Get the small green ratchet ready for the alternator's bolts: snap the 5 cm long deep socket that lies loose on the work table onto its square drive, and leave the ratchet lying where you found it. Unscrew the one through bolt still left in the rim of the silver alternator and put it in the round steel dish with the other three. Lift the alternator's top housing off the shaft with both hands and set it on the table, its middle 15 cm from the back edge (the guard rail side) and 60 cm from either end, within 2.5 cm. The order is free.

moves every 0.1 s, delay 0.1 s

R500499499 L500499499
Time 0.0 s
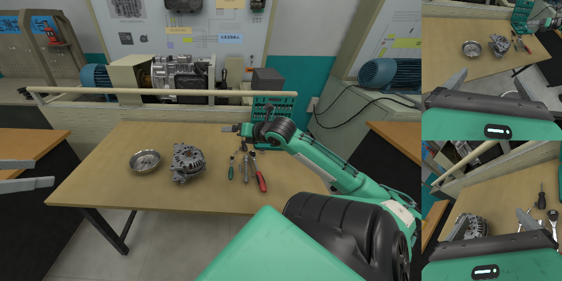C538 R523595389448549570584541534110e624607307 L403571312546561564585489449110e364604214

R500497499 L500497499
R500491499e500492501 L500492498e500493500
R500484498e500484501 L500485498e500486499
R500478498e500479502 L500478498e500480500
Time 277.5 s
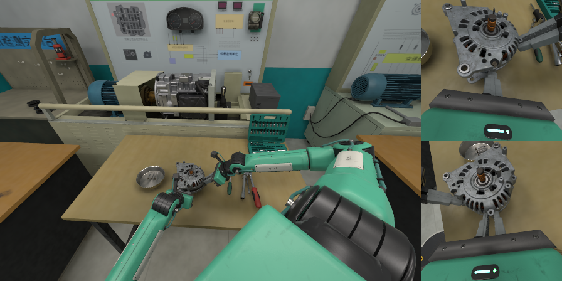C538 R491660377436574518528500596013e610587340 L474667361523571567595500467000e426643239

L494499499
L493499501
L494499501
L497499502
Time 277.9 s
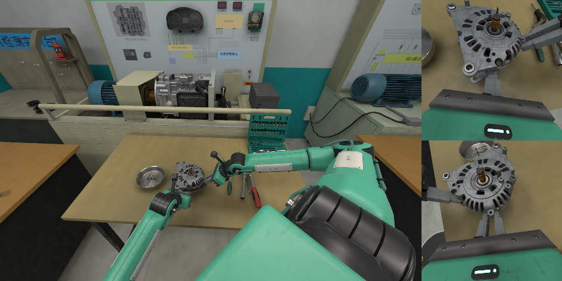C538 R491660377436574518528500596013e610587340 L471667361523571567595500467000e424642239

L500499503
L504498501
L506498498
L508498497
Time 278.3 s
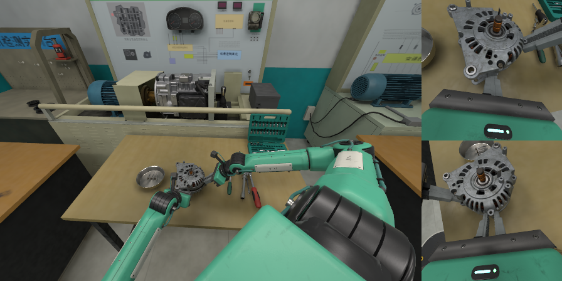C538 R491660377436574518527500596013e610587340 L471668362523571567595500468000e425642240

L508498496
L506498496
L503498495
L499499495
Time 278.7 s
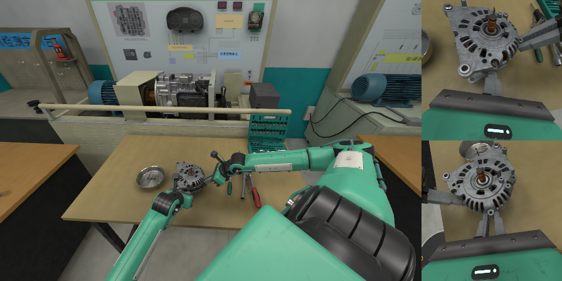C538 R491660377436574518527500596013e610587340 L474667361523571567595500468000e426642239

L496500496
L494499498
L494499498
hold
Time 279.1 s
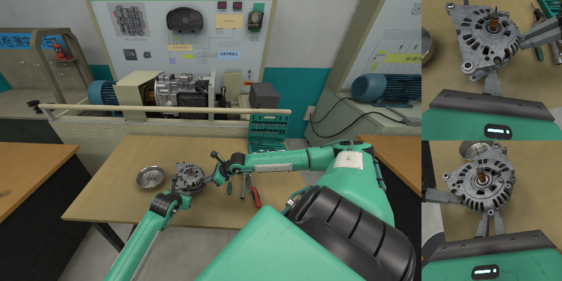C538 R491660377436574518528500596013e610587340 L471667360523571567595500467000e424643238

L499498499
L500498499
hold
hold
L499501501
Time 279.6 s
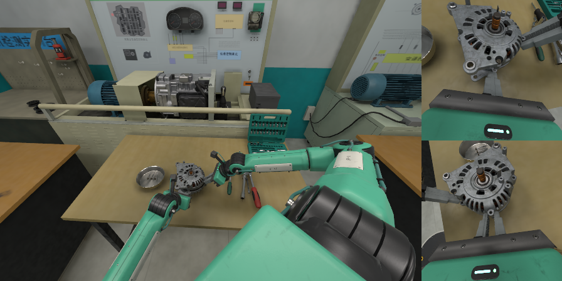C538 R491660377436574518528500596013e610587340 L471667360523571567595500467000e424643238

L498502504
L499501505
L501500503
L502498501
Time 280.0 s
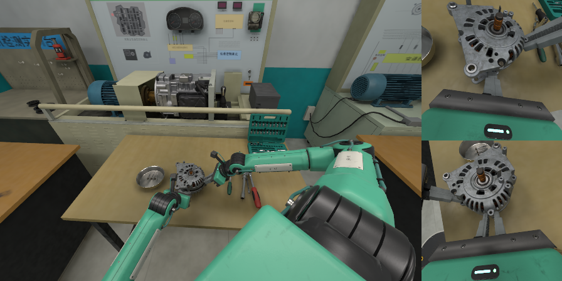C538 R491660377436574518528500596013e610587340 L471668362523571567595500467000e424642239

L502497499
L503497498
L504497498
L504496498
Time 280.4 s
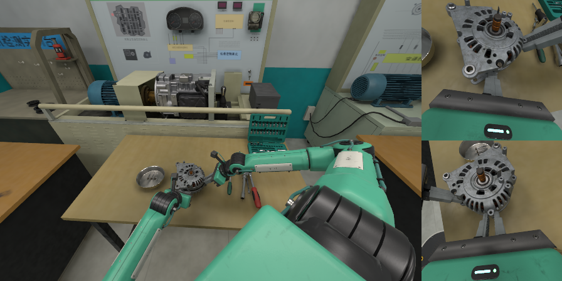C538 R491660377436574518528500596013e610587340 L472668362523571567595500467000e425642239

L503496498
L503496498
L504497498
L505497498
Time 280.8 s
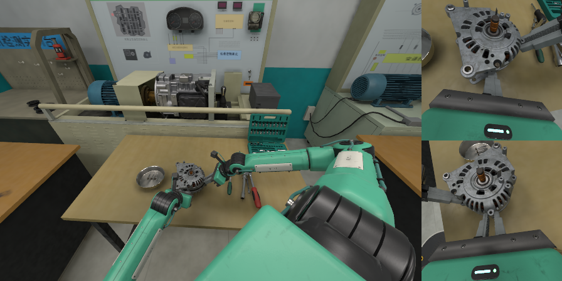C538 R491660377436574518527500596013e610587340 L473667362523571567595500468000e425642239

L503497499
L502497499
hold
hold
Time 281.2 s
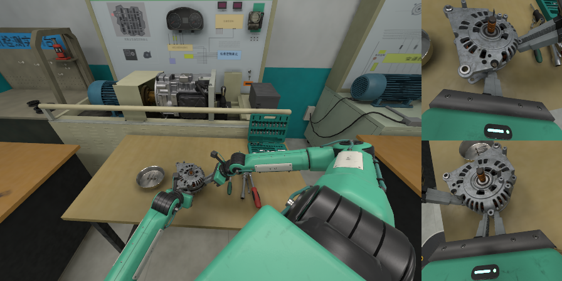C538 R491660377436574518528500596013e610587340 L474666361523571567595500468000e425642239

hold
L500500497
L498502496
L493502498
L489500501
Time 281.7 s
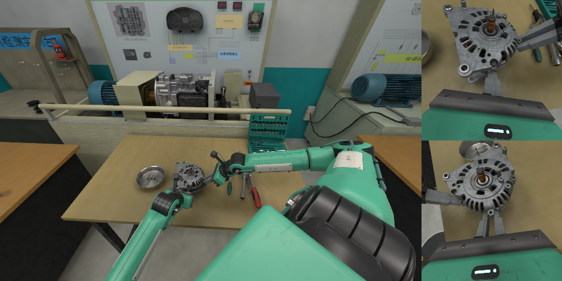C538 R491660377436574518528500596013e610587340 L473667361523571567595500467000e425642239

L493499504
L499499505
L503499502
L505499498
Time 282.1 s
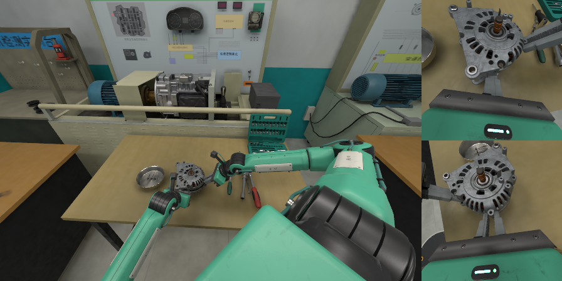C538 R491660377436574518528500596013e610587340 L471667363523571567595500467000e424642240

L506499497
L507499497
L505499495
L501499494
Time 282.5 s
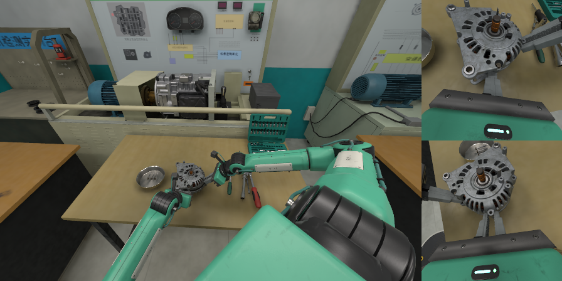C538 R491660377436574518527500596013e610587340 L472667362523571567595500468000e425642240

L496499497
L492499500
L495499503
L499499504
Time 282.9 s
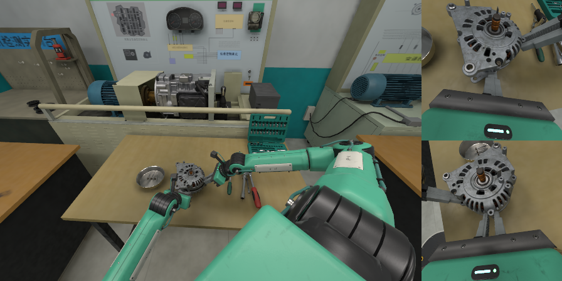C538 R491660377436574518528500596013e610587340 L471667361523571567595500467000e424642239

L503498502
L505498499
L506498498
L507498497
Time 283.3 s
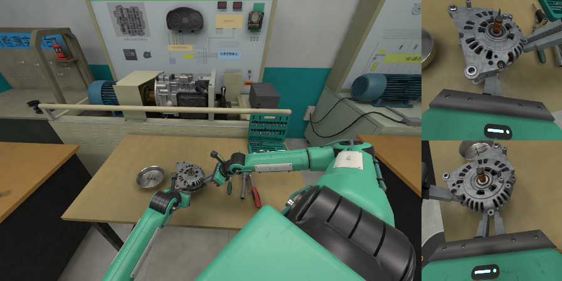C538 R491660377436574518527500596013e610587340 L471667362523571567595500468000e425642240

L506498494
L502498494
L496499497
L492500500
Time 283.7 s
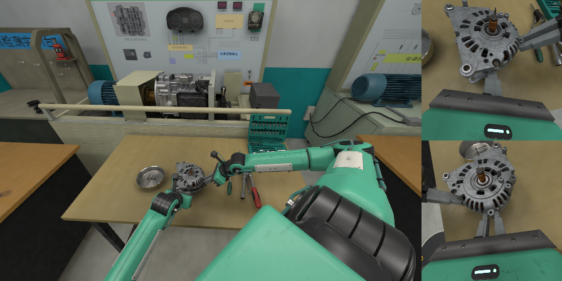C538 R491660377436574518528500596013e610587340 L472667361523571567595500467000e424642239

L495499503
L500499504
L503498502
L504499499
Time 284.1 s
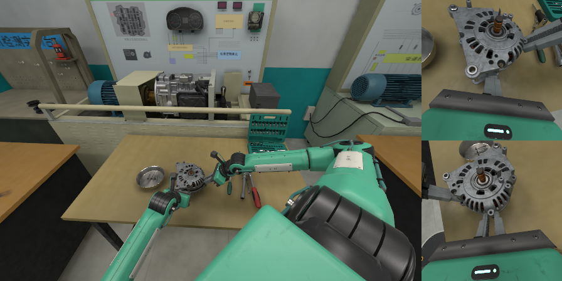C538 R491660377436574518528500596013e610587340 L471667362523571567595500467000e424642240

L506499498
L508499496
L506499495
L501499494
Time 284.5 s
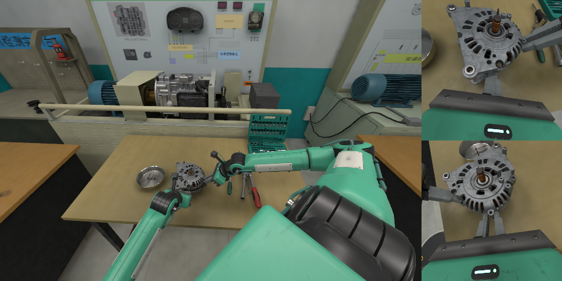C538 R491660377436574518527500596013e610587340 L472667362523571567595500468000e425642240

L496498496
L492499500
L495499504
L499499505
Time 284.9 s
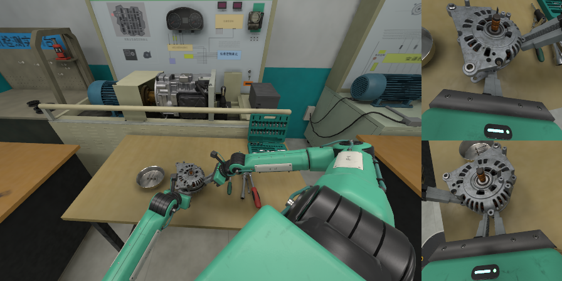C538 R491660377436574518528500596013e610587340 L471667361523571567595500467000e424642239

L503498502
L505499498
L507499497
L508499496
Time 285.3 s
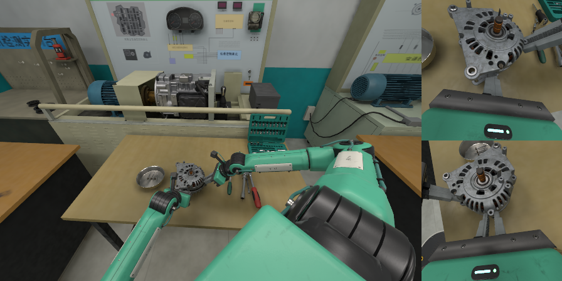C538 R491660377436574518527500596013e610587340 L471667363523571567595500468000e424641240

L505498495
L501498494
L496499497
L492499500
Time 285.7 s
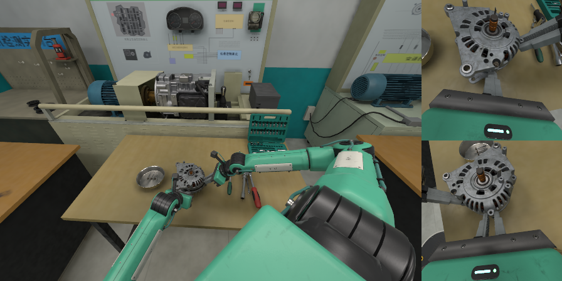C538 R491660377436574518528500596013e610587340 L473667361523571567595500468000e425642239

L494499503
L499499504
L504499502
L505499499
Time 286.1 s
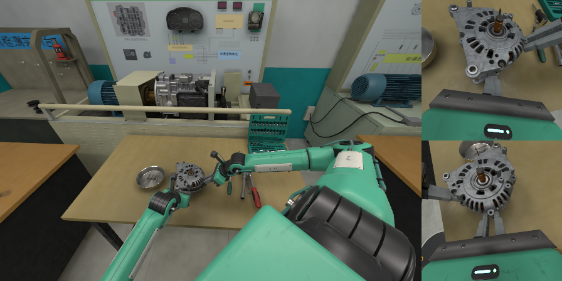C538 R491660377436574518528500596013e610587340 L471667363523571567595500467000e424641240

L506499497
L507499496
L506499495
L501499494
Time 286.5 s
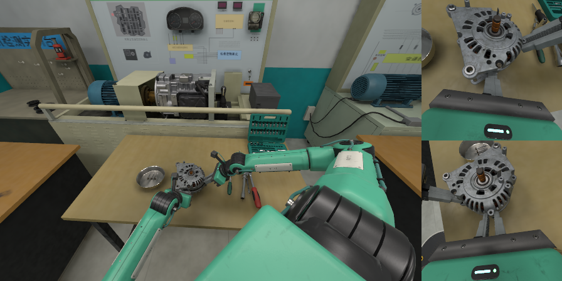C538 R491660377436574518527500596013e610587340 L472667362523571567595500468000e425642240

L496498496
L492499500
L495499504
L500499505
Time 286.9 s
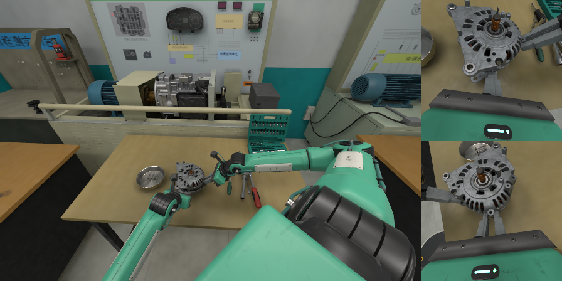C538 R491660377436574518528500596013e610587340 L471667361523571567595500467000e423642239

L504498502
L505499498
L506499497e507503499
L507499496
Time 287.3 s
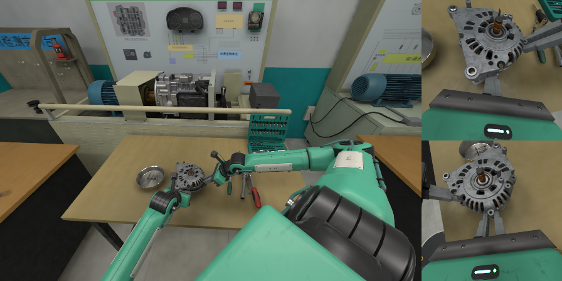C538 R491660377436574518527500596013e610587340 L471667362523571567595500468000e424641240

L506498495
L501498494
L496499496
L492499500
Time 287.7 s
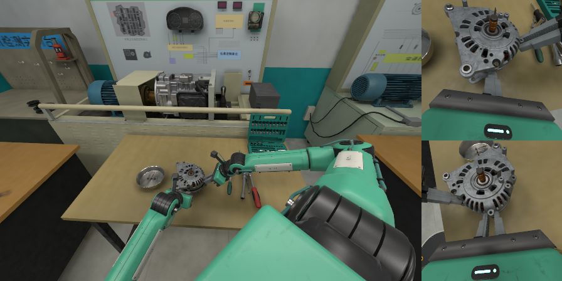C538 R491660377436574518528500596013e610587340 L473667361523571567595500467000e425643239

L494499504
L499499505
L504499502
L505498498
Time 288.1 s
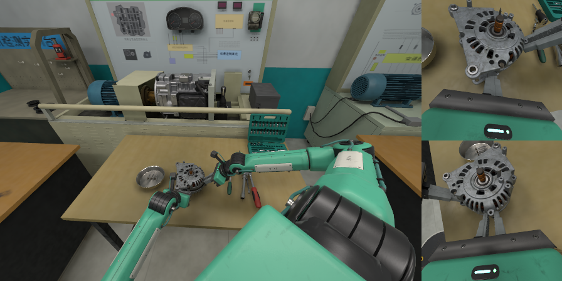C538 R491660377436574518528500596013e610587340 L471667363523571567595500467000e425642240

L507498497
L508499496
L506499494
L503498493
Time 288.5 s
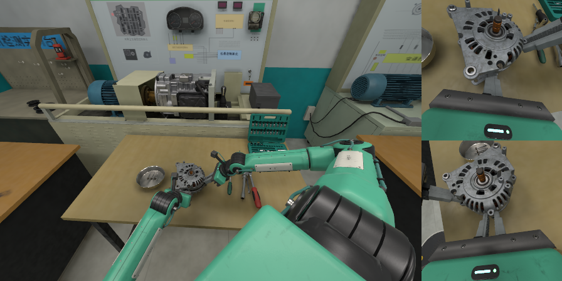C538 R492660377436574518527500596013e610587340 L472667362522571567595500468000e426642239

L498498494
L494499496
hold
L499499498
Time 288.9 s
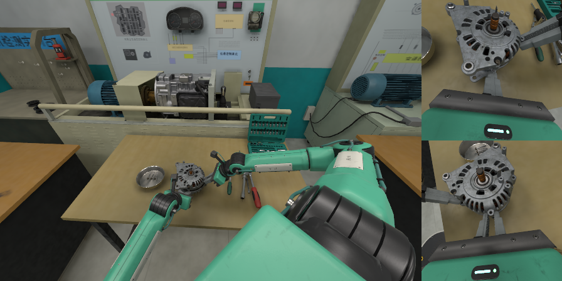C538 R491660377436574518528500596013e610587340 L471667360523571567595500468000e424643238

hold
hold
hold
L497496491
L494493484501501501540
